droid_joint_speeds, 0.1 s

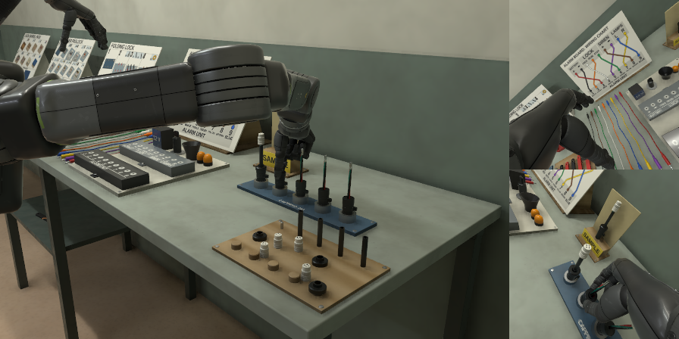R joints 118 54 -116 87 115 -44 -5, 588 -250 864, -11 14 -98, 85 53 -2, 10, tips 16 28 125, 15 63 125, 6 45 63, -10 43 56, -22 42 51. L joints 115 71 -57 108 87 -103 35, 438 362 1104, 0 0 -100, -100 0 0, 96, tips 15 12 123, 21 -106 124, 4 -106 125, -13 -107 122, -28 -104 102. Torso joints 180. Base. Camera -113 -926 1197, 64 70 -32, 74 -68 0

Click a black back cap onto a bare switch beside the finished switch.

[-0.04, -0.01, 0.00, -0.01, -0.01, 0.03, -0.01, 1.00, 0.000, 0.000, 0.000, 0.000, 0.000, 0.000, 0.000, 0.000, 0.000, 0.000, 0.000, 0.000, 0.000, 0.000, 0.000, 0.00, 0.00, 0.00, 0.00, 0.00, 0.00, 0.00, 0.00, 0.000, 0.000, 0.000, 0.000, 0.000, 0.000, 0.000, 0.000, 0.000, 0.000, 0.000, 0.000, 0.000, 0.000, 0.000, 0.000, 0.000, 0.000, 0.00]
